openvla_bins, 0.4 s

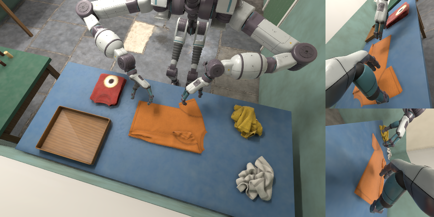R -142 -62 1086, -17 90 41, 94 27 -21, 102, tips 21 -3 153, 30 119 155, 6 119 155. L 193 -66 1079, 7 60 79, 92 -35 18, 93, tips 21 -1 153, 30 -115 155, 6 -115 154. Base. Camera 1053, -2 -40 -92

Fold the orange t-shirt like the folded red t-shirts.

131 118 135 125 109 116 238 128 125 128 128 131 128 128 130 128 131 115 137 131 139 137 237 128 134 128 128 121 128 128 120 128 128 128 128
